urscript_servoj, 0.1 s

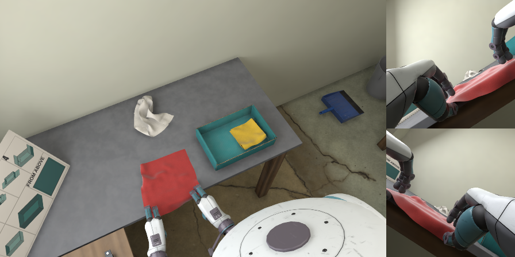R joints 8 29 -45 118 -80 -48 91, 497 -49 749, 76 3 -65, 64 3 76, 24, tips 22 36 153, 29 81 155, 6 80 154. L joints 22 51 -57 118 -76 -48 110, 524 133 750, 75 -18 -64, -62 15 -77, 19, tips 21 -38 153, 30 -77 154, 6 -80 154. Torso joints 481. Base. Camera 112 144 2007, 46 -24 -85, -51 -86 -4
servoj([0.1420, 0.5034, -0.7928, 2.0581, -1.3963, -0.8454, 1.5923]) # right
rq_move(204) # right
set_thumb([0.022, 0.036, 0.153]) # right
set_index([0.029, 0.081, 0.155]) # right
set_middle([0.006, 0.080, 0.154]) # right
servoj([0.3817, 0.8852, -0.9993, 2.0619, -1.3283, -0.8433, 1.9113]) # left
rq_move(214) # left
set_thumb([0.021, -0.038, 0.153]) # left
set_index([0.030, -0.077, 0.154]) # left
set_middle([0.006, -0.080, 0.154]) # left
set_torso([0.481])
set_base([0.000, 0.000, 0.0000])

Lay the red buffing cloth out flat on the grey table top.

servoj([0.1396, 0.5045, -0.7928, 2.0616, -1.3960, -0.8460, 1.5905]) # right
rq_move(222) # right
set_thumb([0.022, 0.040, 0.153]) # right
set_index([0.030, 0.076, 0.155]) # right
set_middle([0.006, 0.075, 0.154]) # right
servoj([0.3782, 0.8891, -0.9985, 2.0664, -1.3291, -0.8449, 1.9116]) # left
rq_move(226) # left
set_thumb([0.021, -0.041, 0.153]) # left
set_index([0.030, -0.074, 0.154]) # left
set_middle([0.006, -0.076, 0.154]) # left
